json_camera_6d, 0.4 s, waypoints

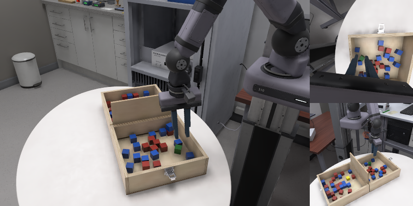R 93 106 857, 10 84 53, -99 16 -6, 27. Camera 665, 0 -85 -52
{"arm": {"position": [0.093, 0.106, 0.857], "rotation": [0.137, 0.520, -0.843, -0.986, 0.157, -0.063], "gripper": 0.027}}

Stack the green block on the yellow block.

{"arm": {"position": [0.090, 0.116, 0.881], "rotation": [-0.118, 0.518, -0.847, -0.992, -0.026, 0.122], "gripper": 0.044}}
